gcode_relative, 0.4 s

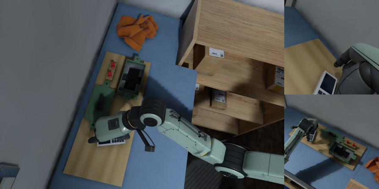R 639 370 913, 1 2 -100, 55 84 2, 83, tips 20 -13 147, 20 125 148, 8 53 90, -13 48 80. Camera 518 455 1684, 21 -36 -91, -65 -74 14

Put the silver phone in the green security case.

G91 G1 X0.5 Y-7.4 Z-1.3 A-0.3 B-0.4 C-0.2 S83.1
